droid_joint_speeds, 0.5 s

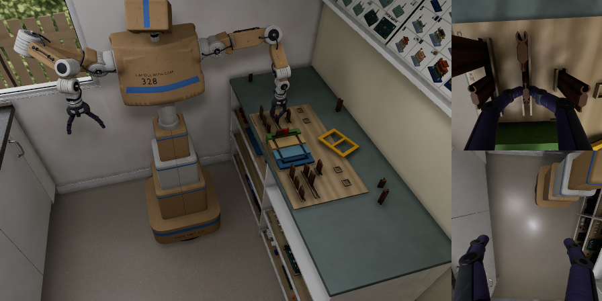R joints -13 127 25 136 -67 30 65, 255 -380 339, 0 0 -100, 0 100 0, 126, tips 0 -74 146, 0 74 147. L joints 5 101 -69 95 -26 6 1, 117 625 62, 0 0 -100, 1 100 0, 6, tips 0 10 145, 0 -12 146. Torso joints 660. Base. Camera 1522 -66 1390, -67 18 -72, 26 96 -1

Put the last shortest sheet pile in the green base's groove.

[0.00, 0.00, 0.00, 0.00, 0.00, 0.00, 0.00, 0.00, 0.000, 0.000, 0.000, 0.000, 0.000, 0.000, 0.09, 0.48, 0.06, 0.35, -0.10, 0.17, 0.18, 1.00, 0.000, 0.000, 0.000, 0.000, 0.000, 0.000, 0.000, 0.000, 0.000, 0.000]
